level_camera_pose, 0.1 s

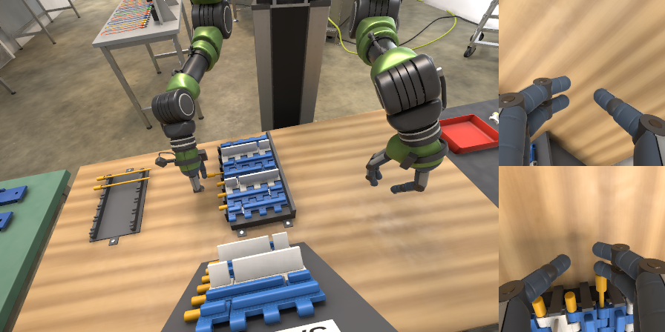R -199 533 397, -2 100 9, -17 -9 98, 24, tips 0 -21 145, 12 20 146, -12 20 147. L 270 454 303, -7 100 6, 76 9 -64, 25, tips 0 22 145, 12 -20 146, -12 -21 147. Base. Camera 576, -8 77 64, 100 10 0
R450633349498600509483491598024t500500500i500500500m500500500 L567614326493600506576509436025t500500500i500500500m500500500 B500500500

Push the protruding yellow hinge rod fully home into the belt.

R456633350499600509483491598024t500501500
